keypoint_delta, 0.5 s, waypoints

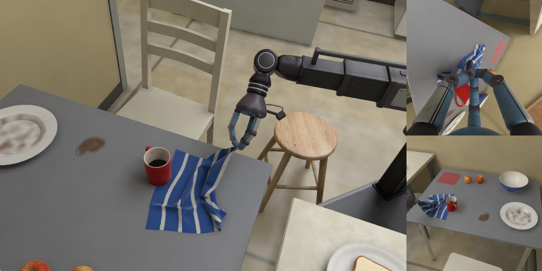R 148 767 679, -26 65 -71, -44 -74 -51, 0, tips 0 -3 148, 3 6 149, -10 6 147. Camera 897, 4 73 68, 100 -5 0

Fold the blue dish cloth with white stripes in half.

R548530445524562597528554542t500521487i475481479m523487483
